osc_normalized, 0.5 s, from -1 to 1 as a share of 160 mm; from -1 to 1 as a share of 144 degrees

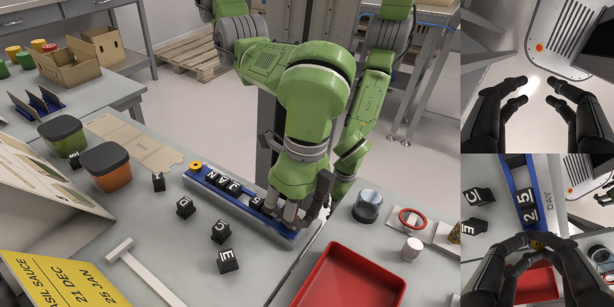R 467 122 904, 1 0 -100, -88 47 -1, 0, tips 19 -12 148, 18 -4 142, -18 11 147, -18 4 141. L 126 194 577, 0 0 -100, -93 -36 0, 30, tips 18 23 147, 18 -23 146, -18 -23 146, -18 23 146. Base. Camera 802 170 1317, -70 -34 -64, -41 91 -3

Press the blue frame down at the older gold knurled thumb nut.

[-0.004, -0.001, -0.004, 0.001, 0.000, -0.079, 0.99, 0.001, -0.060, 0.033, 0.000, 0.090, 0.042, 0.000, 0.096, 0.050, 0.000, -0.095, 0.041, -0.001, -0.002, 0.001, 0.000, 0.000, 0.000, 0.52, 0.000, 0.000, 0.000, 0.000, 0.000, 0.000, 0.000, 0.000, 0.000, 0.000, 0.000, 0.000, 0.000, 0.000, 0.000]
